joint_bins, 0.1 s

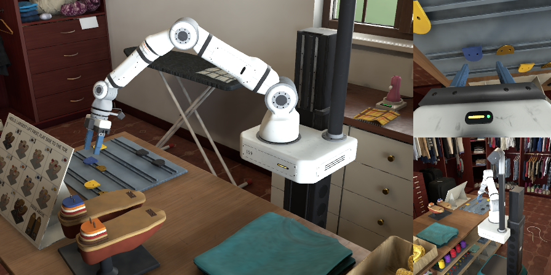R joints 48 52 79 30 39 -69, 577 -471 75, 39 3 -92, 0 100 4, 61. Torso joints 505. Base. Camera 1305 980 806, -61 -68 -41, -74 68 -2

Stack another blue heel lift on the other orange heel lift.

128 129 127 130 126 127 142 128 128 128 128
